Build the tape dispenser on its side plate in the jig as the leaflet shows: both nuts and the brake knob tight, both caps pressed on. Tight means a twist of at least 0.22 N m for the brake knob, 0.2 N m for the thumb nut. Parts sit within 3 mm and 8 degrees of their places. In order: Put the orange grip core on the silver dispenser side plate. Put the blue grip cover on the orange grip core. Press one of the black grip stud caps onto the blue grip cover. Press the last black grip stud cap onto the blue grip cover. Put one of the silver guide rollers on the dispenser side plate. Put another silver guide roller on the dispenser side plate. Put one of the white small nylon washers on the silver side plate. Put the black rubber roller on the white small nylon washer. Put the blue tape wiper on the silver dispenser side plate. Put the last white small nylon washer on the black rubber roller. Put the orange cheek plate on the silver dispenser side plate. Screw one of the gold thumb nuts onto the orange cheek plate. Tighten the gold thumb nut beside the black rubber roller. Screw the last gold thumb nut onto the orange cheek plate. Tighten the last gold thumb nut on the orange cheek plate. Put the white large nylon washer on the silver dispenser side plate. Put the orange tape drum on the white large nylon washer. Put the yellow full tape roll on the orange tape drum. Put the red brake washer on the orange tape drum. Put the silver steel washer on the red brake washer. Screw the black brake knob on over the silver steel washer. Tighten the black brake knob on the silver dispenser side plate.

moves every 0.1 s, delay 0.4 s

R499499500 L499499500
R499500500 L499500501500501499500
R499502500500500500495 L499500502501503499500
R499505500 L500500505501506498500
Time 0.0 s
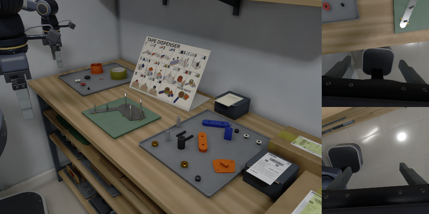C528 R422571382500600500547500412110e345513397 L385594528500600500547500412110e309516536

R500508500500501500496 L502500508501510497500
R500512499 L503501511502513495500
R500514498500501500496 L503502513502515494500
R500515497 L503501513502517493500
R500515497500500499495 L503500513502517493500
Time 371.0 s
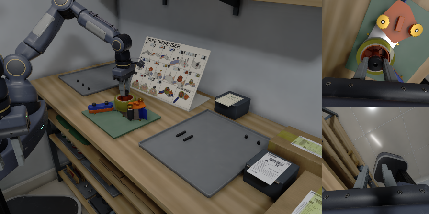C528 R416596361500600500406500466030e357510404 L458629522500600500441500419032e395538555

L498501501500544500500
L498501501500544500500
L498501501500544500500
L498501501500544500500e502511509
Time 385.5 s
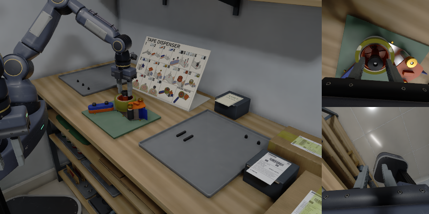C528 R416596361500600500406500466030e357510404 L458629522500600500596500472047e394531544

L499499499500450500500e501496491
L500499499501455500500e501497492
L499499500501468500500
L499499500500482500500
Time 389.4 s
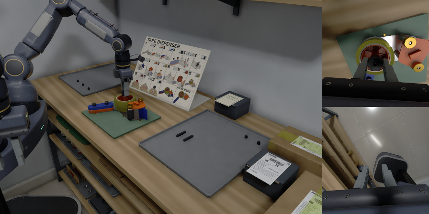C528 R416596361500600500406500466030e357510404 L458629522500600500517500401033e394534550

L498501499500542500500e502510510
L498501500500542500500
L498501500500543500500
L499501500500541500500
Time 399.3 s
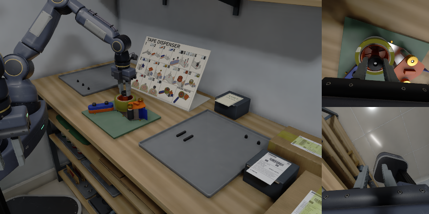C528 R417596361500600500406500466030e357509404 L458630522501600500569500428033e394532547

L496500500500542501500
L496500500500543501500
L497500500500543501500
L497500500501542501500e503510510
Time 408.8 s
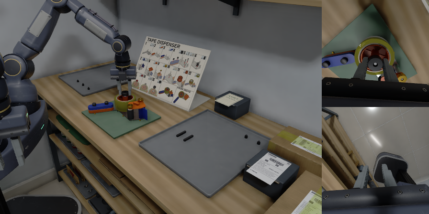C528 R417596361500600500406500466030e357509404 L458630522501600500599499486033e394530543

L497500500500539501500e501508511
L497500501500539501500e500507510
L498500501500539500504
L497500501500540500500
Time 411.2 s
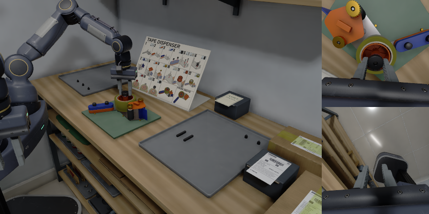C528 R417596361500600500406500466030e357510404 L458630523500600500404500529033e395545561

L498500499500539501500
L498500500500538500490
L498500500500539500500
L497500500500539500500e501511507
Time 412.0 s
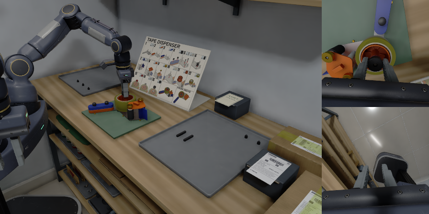C528 R416596361500600500406500466030e357510404 L458630522500600500483500598033e396552567

L499500500500512500500
L499500500500505500500
hold
hold
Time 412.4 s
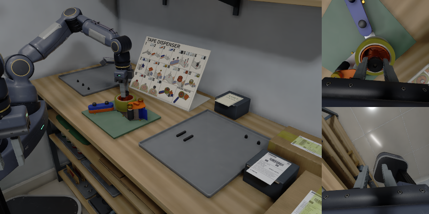C528 R416596361500600500406500466030e357510404 L457631522500600500526500596033e396555569

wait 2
L499500500500503500500
L499500500500505500500
L499500499500508500500
L500500499500510500500
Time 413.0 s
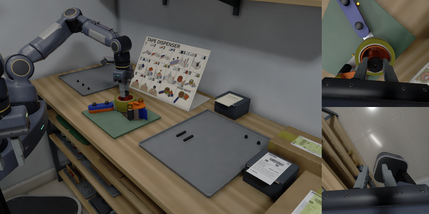C528 R416596361500600500406500466030e357510404 L457631522500600500530500595032e396555569

L500500499500509500500
L500500499500507500500
hold
hold
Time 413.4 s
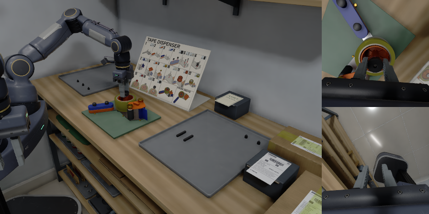C528 R416596361500600500406500466030e357510404 L458631522500600500539500592033e397556569

L499500499500501499515
hold
hold
hold
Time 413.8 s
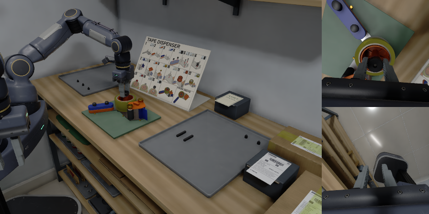C528 R416596361500600500406500466030e357510404 L458631522500600500543500590033e397556569

hold
hold
hold
hold
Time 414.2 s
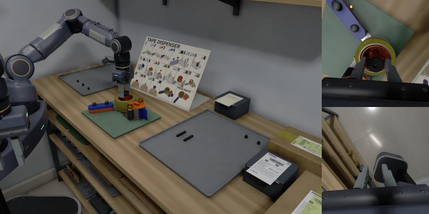C528 R416596361500600500406500466030e357510404 L458631522500600500544500590048e397556569

L499497501
L499494501
L499488501
L499484500
L499480500
L498477499500499500500
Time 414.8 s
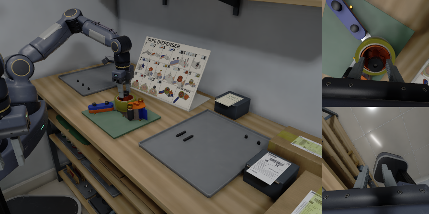C528 R416596361500600500406500466030e357510404 L458630522500600500544500590048e396555569

L496477500500496500500e495492499
L492480501500492501500
L489483502500487500500
L486485501500484500500
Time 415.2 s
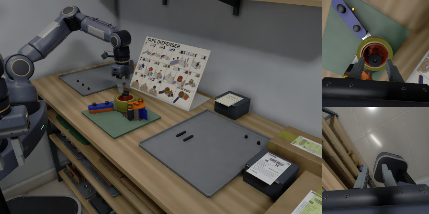C528 R416596361500600500406500466030e357510404 L458622522501600500543500590048e394552568

L484486501500482500500
L483488502500482500500
L483487502500482500500
L484487502500482500500
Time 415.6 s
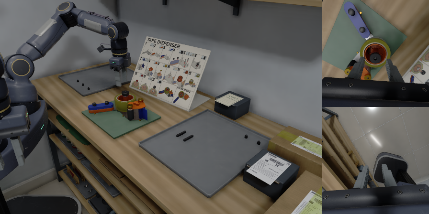C528 R416596361500600500406500466030e357509404 L454615523500600500527500596048e390547568

L484486501500481500500
L484486501500481500500
L484487502500482501500
L484487502500482501500
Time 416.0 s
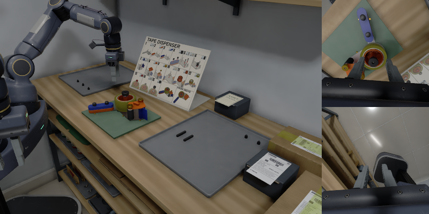C528 R416596361500600500406500466030e357509404 L447610524500600500502500600048e382540567

L484486503500481500500e480487494
L484485502500481500500
L483486503500481500500
L483486503500482500500
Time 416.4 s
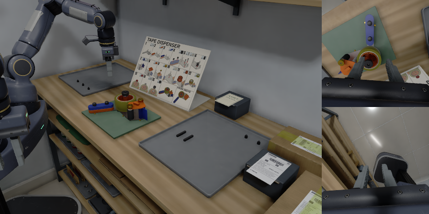C528 R416596361500600500406500466030e357509404 L441604525500600500474500597048e374533564

L483486503500482500500
L484486502500481500500
L486488502500483500500
L488490501500486500500
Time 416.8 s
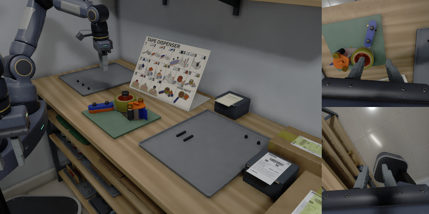C528 R416596361500600500406500466030e357510404 L433598526500600500446500584048e365526560

L491492500500490500500
L494495500500494500500
L497497500500497500500
hold
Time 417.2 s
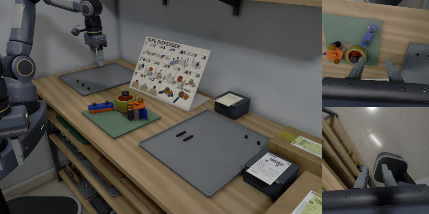C528 R416596361500600500406500466030e357510404 L428593527500600501428500570048e356520552

hold
hold
hold
hold
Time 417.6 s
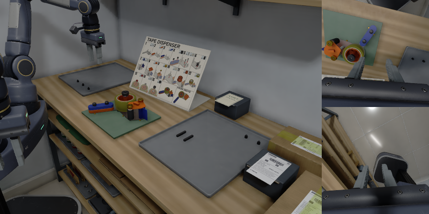C528 R416596361500600500406500466030e357510404 L427592527500600500426500567048e354518550

hold
hold
hold
hold
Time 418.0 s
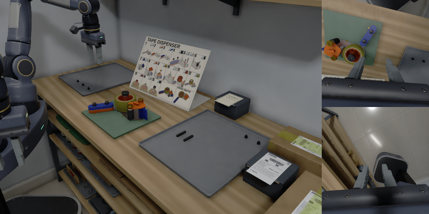C528 R416596361500600500406500466030e357510404 L427592527500600500426500567048e354518550

hold
hold
hold
hold
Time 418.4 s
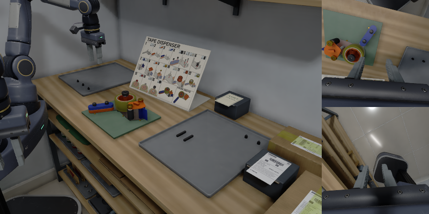C528 R416596361500600500406500466030e357510404 L427592527500600500426500567048e354518550

done
